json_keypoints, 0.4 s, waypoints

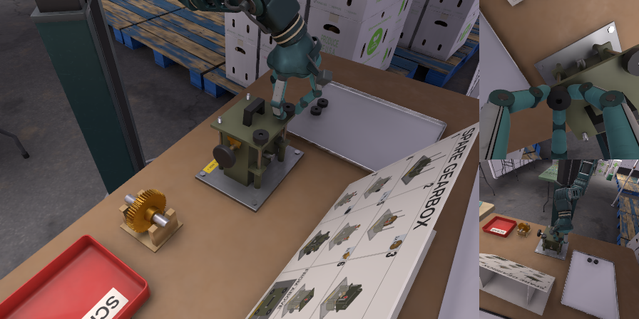R 331 -357 162, 0 0 -100, -97 25 0, 23, tips 0 -21 151, 18 10 151, -15 9 150. Base. Camera 120 -893 571, 14 69 -70, 98 -19 1
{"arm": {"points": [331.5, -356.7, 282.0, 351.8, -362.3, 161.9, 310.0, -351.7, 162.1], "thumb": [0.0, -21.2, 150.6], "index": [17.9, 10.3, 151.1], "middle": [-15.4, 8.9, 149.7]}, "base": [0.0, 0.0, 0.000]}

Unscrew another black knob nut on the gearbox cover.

{"arm": {"points": [333.1, -356.8, 282.9, 355.7, -346.1, 162.9, 310.0, -367.5, 163.0], "thumb": [0.0, 14.9, 125.6], "index": [-24.6, -14.7, 109.1], "middle": [23.2, -13.1, 112.7]}, "base": [0.1, 0.0, 0.001]}
